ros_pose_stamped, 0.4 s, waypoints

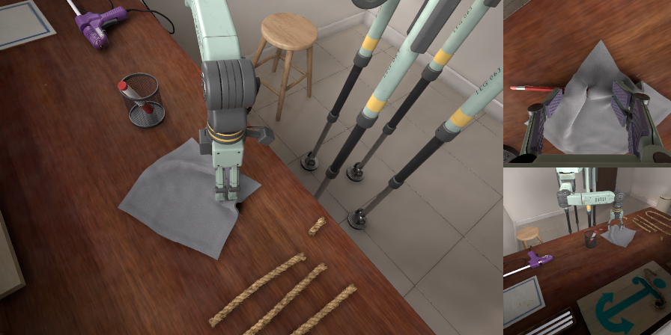R 464 474 773, 0 2 -100, -29 96 2, 80. Camera 409 791 1312, 0 -54 -84, -98 -16 10
pose: {position: {x: 0.4637, y: 0.4744, z: 0.7733}, orientation: {x: 0.148, y: -0.989, z: -0.008, w: 0.001}}
gripper: {position: 0.0800}

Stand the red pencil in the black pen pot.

pose: {position: {x: 0.4623, y: 0.4785, z: 0.7706}, orientation: {x: 0.148, y: -0.989, z: -0.009, w: 0.001}}
gripper: {position: 0.0839}
